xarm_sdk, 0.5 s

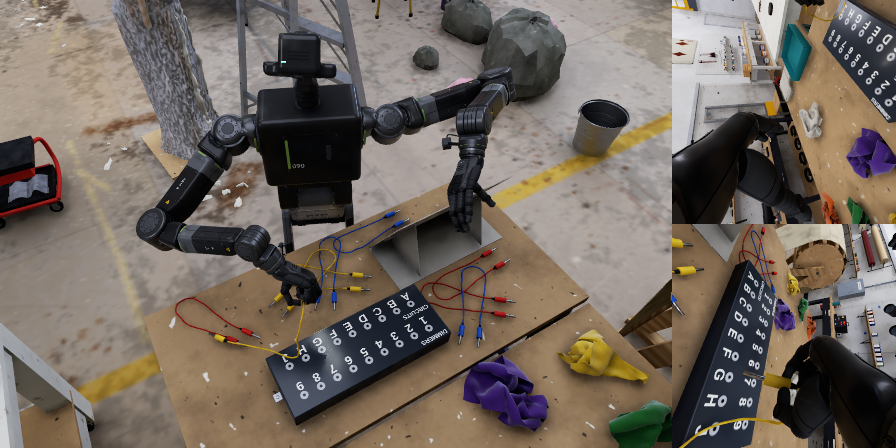R 456 -46 227, 54 4 -84, -3 100 2, 3, tips 15 34 106, 18 58 108, 6 45 63, -10 43 56, -22 42 51. L 368 386 444, 57 42 -71, -59 81 0, 96, tips 15 12 123, 21 -106 124, 4 -106 125, -13 -107 122, -28 -104 102. Base. Camera 1126 18 1365, -64 3 -77, 7 100 -3
right.set_servo_cartesian([455.8, -46.0, 227.2, 178.4, 32.7, -179.1])
right.set_gripper_position(24)
right.move_thumb(15.4, 33.9, 106.0)
right.move_index(18.4, 57.8, 107.7)
right.move_middle(6.2, 45.3, 62.6)
right.move_ring(-10.0, 43.1, 56.1)
right.move_little(-22.0, 41.8, 50.6)
left.set_servo_cartesian([368.0, 386.2, 444.4, 179.9, 45.1, -144.1])
left.set_gripper_position(850)
left.move_thumb(15.0, 12.0, 123.1)
left.move_index(21.1, -105.7, 124.2)
left.move_middle(4.0, -106.2, 125.3)
left.move_ring(-12.5, -106.9, 121.6)
left.move_little(-28.1, -104.4, 102.2)
base.move(0.0, 0.0, 0.0)

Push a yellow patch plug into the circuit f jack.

right.set_servo_cartesian([499.2, 37.3, 131.7, 180.3, 45.9, -170.2])
right.set_gripper_position(0)
right.move_thumb(17.5, 49.8, 97.0)
right.move_index(22.0, 41.0, 97.5)
right.move_middle(6.2, 45.4, 62.5)
right.move_ring(-10.1, 43.3, 56.0)
right.move_little(-21.6, 41.8, 50.5)
left.set_servo_cartesian([368.3, 386.8, 444.1, 180.0, 45.2, -144.1])
left.move_thumb(15.0, 11.9, 123.1)
base.move(0.1, 0.0, 0.0)
